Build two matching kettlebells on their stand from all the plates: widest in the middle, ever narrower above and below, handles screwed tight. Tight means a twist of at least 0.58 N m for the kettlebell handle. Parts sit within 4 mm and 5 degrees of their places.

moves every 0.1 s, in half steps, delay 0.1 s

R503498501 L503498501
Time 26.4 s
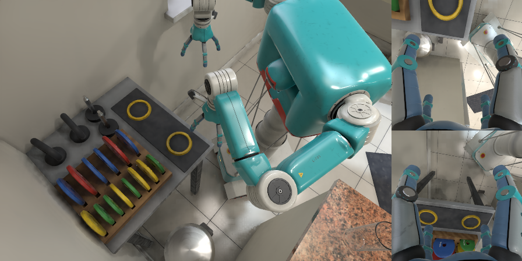C563 R508674428500600500523500403126t500427623i572500623m500572623r428500623e511638499 L519676346500600500477500597126t500573623i573500623m500427623r427500623e548644284

B503500505
B509500516
B517501533
R498496496 L498498496 B525502549
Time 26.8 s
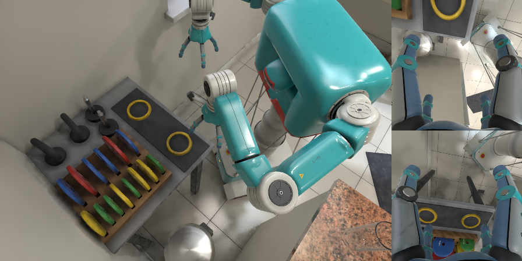C563 R505674425500600500526500403126t500427623i572500623m500572623r428500623e508638497 L519676344500600500475500597126t500573623i573500623m500427623r427500623e548644283

L497498495 B531503559
R498498496 B535505563
L503496501 B538507560
B537509550
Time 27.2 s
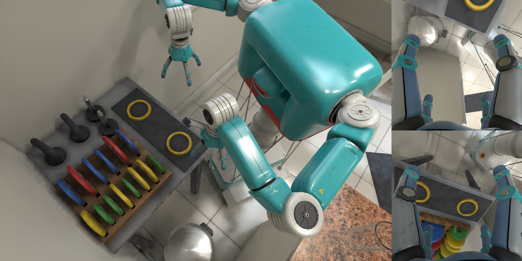C563 R488674399500600500546500411126t500427623i572500623m500572623r428500623e478638473 L518676323500600500455500589126t500573623i573500623m500427623r427500623e559644270

B533510538
B527512527
B519514513
R502496504 L499496503 B509515497
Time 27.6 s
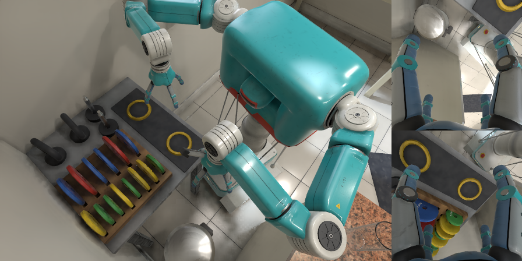C563 R475674376500600500560500420126t500427623i572500623m500572623r428500623e451638444 L518677305500600500440500580126t500573623i573500623m500427623r427500623e569644260

L503494505
hold
hold
hold
